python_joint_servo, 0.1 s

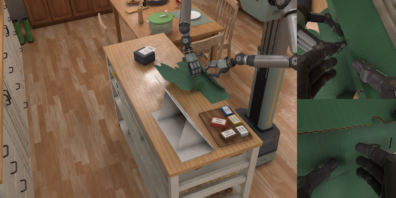R joints 76 29 -119 89 -29 5 55, 488 -32 29, -2 50 -86, -5 86 50, 28, tips 0 -22 143, 23 23 147, 0 23 147, -23 23 147. L joints 14 50 -74 118 12 -29 36, 419 42 70, 61 -55 -57, -43 38 -82, 24, tips 0 19 143, 23 -23 146, 0 -23 146, -23 -23 146. Torso joints 923. Base. Camera 1318 1542 1259, -23 -74 -63, -93 35 -7
right.servo_j([1.327, 0.511, -2.075, 1.555, -0.505, 0.094, 0.957])
right.gripper.move(0.028)
right.move_thumb(0.000, -0.022, 0.143)
right.move_index(0.023, 0.023, 0.147)
right.move_middle(0.000, 0.023, 0.147)
right.move_ring(-0.023, 0.023, 0.147)
left.servo_j([0.241, 0.865, -1.289, 2.061, 0.214, -0.512, 0.636])
left.gripper.move(0.024)
left.move_thumb(0.000, 0.019, 0.143)
left.move_index(0.023, -0.023, 0.146)
left.move_middle(0.000, -0.023, 0.146)
left.move_ring(-0.023, -0.023, 0.146)
torso.move(0.923)
base.move(0.000, 0.000, 0.000)

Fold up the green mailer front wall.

right.servo_j([1.308, 0.508, -2.081, 1.538, -0.496, 0.100, 0.949])
right.gripper.move(0.052)
right.move_thumb(0.000, -0.046, 0.147)
right.move_index(0.023, 0.022, 0.147)
right.move_middle(0.000, 0.022, 0.147)
right.move_ring(-0.023, 0.022, 0.147)
left.servo_j([0.245, 0.863, -1.287, 2.047, 0.212, -0.509, 0.637])
left.gripper.move(0.037)
left.move_thumb(0.000, 0.033, 0.147)
left.move_index(0.023, -0.022, 0.146)
left.move_middle(0.000, -0.022, 0.146)
torso.move(0.922)
